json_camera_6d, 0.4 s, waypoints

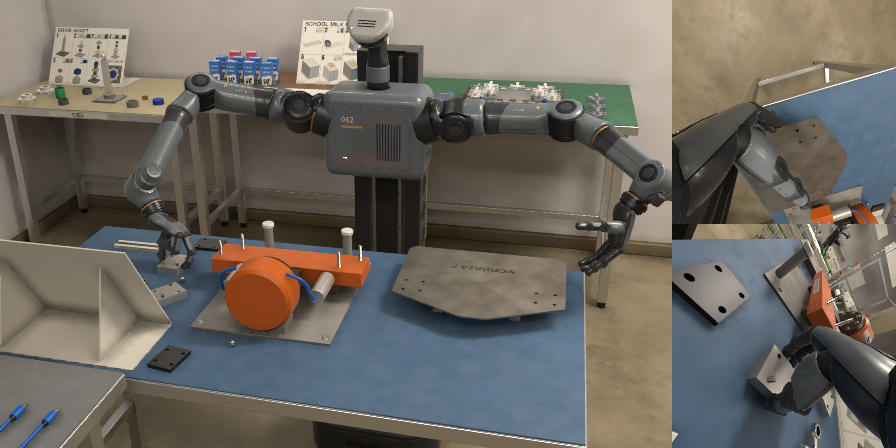R -432 101 2150, -6 99 12, 95 9 -31, 54, tips 17 9 124, 27 80 125, 6 79 125, -13 40 58. L 573 55 1840, -95 32 -2, -29 -86 -43, 96, tips 17 13 122, 29 -106 123, 6 -107 125, -18 -107 121. Base. Camera 990, -3 -91 -41
{"right": {"position": [-0.432, 0.101, 2.150], "rotation": [0.322, -0.092, 0.942, 0.945, 0.092, -0.314], "gripper": 0.054, "thumb": [0.017, 0.009, 0.124], "index": [0.027, 0.080, 0.125], "middle": [0.006, 0.079, 0.125], "ring": [-0.013, 0.040, 0.058]}, "left": {"position": [0.573, 0.055, 1.840], "rotation": [0.152, 0.401, -0.903, -0.286, -0.857, -0.429], "gripper": 0.096, "thumb": [0.017, 0.013, 0.122], "index": [0.029, -0.106, 0.123], "middle": [0.006, -0.107, 0.125], "ring": [-0.018, -0.107, 0.121]}, "base": [0.000, 0.000, 0.000]}

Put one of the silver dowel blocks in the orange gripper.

{"right": {"position": [-0.432, 0.092, 2.146], "rotation": [0.330, -0.093, 0.939, 0.941, 0.106, -0.320], "gripper": 0.039, "thumb": [0.019, 0.038, 0.119], "index": [0.026, 0.064, 0.123], "middle": [0.006, 0.062, 0.120], "ring": [-0.013, 0.041, 0.058]}, "left": {"position": [0.573, 0.056, 1.841], "rotation": [0.152, 0.401, -0.903, -0.286, -0.857, -0.429], "gripper": 0.096, "thumb": [0.017, 0.013, 0.122], "index": [0.029, -0.106, 0.124], "middle": [0.006, -0.107, 0.125], "ring": [-0.018, -0.107, 0.121]}, "base": [0.000, 0.000, 0.001]}
